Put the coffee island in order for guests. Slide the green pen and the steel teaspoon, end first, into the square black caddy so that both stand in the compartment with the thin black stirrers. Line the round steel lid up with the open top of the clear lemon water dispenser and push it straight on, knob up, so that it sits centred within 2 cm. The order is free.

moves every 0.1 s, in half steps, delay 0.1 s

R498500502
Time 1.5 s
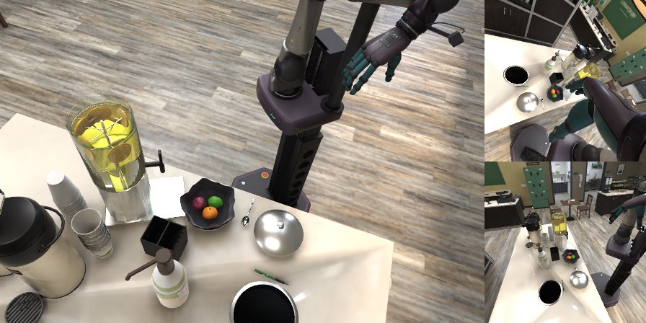C553 R593649427500600500410500457096t515488623i521606624m504606625r487607622l472604602e565628507

hold
Ri501500500r500489501l500498501
Ri502500500m501500500r500458494l502476507
Rm502500500r502437467l506446496
Rr503452448l507440467
Ri501500500l505464455
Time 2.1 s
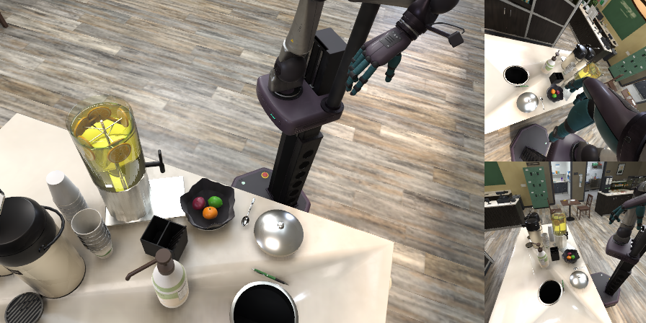C553 R593649427500600500410500457096t515488623i523605624m505606625r488560612l475574609e565628507

Rl501491467
Rl500501486
Rt500501500i500499500m500499500r500500495l500501495
R496504503t500512501i500485501m500488500l500501497
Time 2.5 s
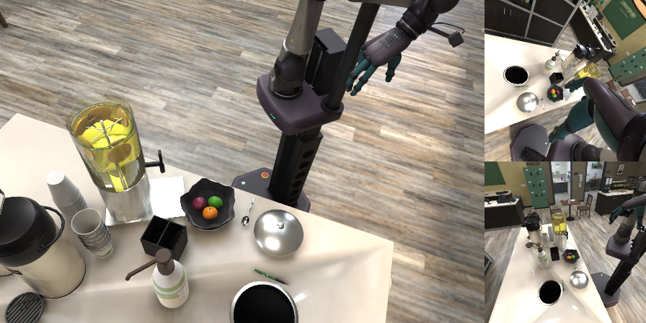C553 R593649427500600500410500457096t515488623i524605624m506606625r490540571l479538564e565628507

R494516499t500512501i500485501
R487538495t500514501i500488500m500488500
R480562490500502500500t500512500i500491500m500488500
R473586485t500506500i500495500m500489500
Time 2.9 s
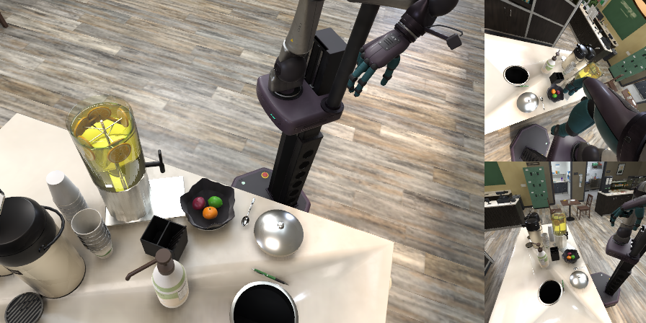C553 R592652426500600500410500457076t515501624i524590625m506594625r490540566l478539560e565628507

R467606480500504500500t500506500i500496500m501495500
R465620476
R462628475500504500500t500510500i500495500m500497500r500501498l501500498
R462630475t500503500i500498500m500497500r500501500l501500500
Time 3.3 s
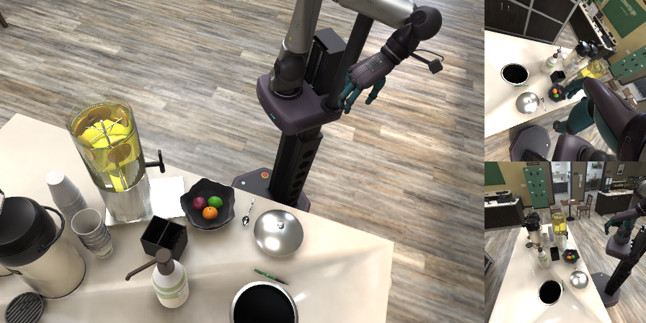C553 R588667423500600501409500458059t515510625i524584625m507584625r490540566l478539560e563627510

R460630475498504498500t500508499i500495500m500494499r500500498l500500498
R460630475498504498500t500496500i500502500m500501500r500500501l500500501
R460630475
R460630475500504500500
